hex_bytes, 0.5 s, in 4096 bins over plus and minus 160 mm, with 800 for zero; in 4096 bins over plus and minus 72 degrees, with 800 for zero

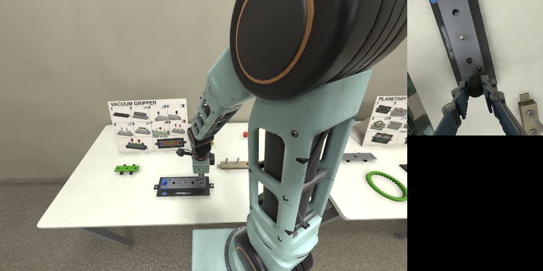R -10 591 311, 0 100 0, -2 0 100, 25. Base. Camera 674, 0 71 70, 100 0 0

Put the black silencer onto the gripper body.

8027FE82F800800800FE6800800800
